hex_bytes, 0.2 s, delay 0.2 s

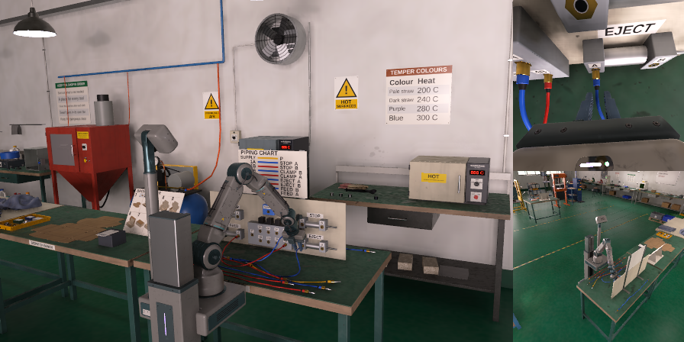R 192 740 2101, 25 87 43, 87 0 -49, 21. Base. Camera 1625, 0 16 99, 100 3 0

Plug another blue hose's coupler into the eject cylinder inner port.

8037F2805800800800E9D800800800
